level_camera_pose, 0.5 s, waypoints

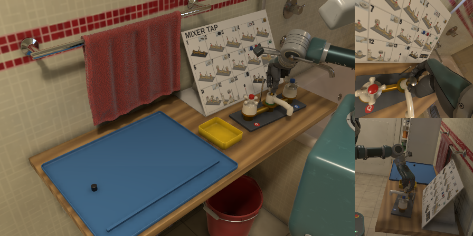R 331 592 1039, 0 100 0, 3 0 100, 20, tips 15 29 125, 24 63 126, 6 64 125, -10 42 56, -22 41 51. Base. Camera 698, 0 57 82, 100 -1 0
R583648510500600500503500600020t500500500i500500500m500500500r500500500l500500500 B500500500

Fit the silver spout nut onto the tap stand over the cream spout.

R582649509500600500504500600005t501513496i500493498m500495498r500499500
